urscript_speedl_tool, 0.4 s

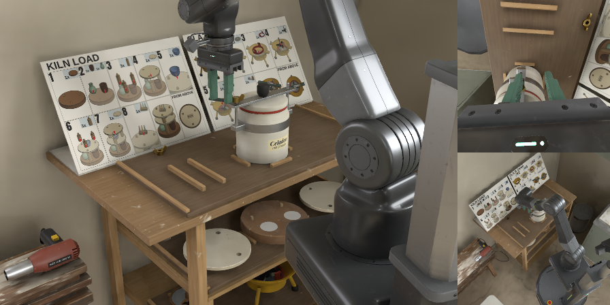R -25 460 1304, 1 100 0, -73 1 68, 38. Base. Camera 1473, 0 43 90, 100 1 0

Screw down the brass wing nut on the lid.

speedl(in_tool([-0.090, -0.016, -0.002, 0.00, 0.00, 0.00]), a=5)
rq_move(167)
set_base([0.000, 0.000, 0.000])
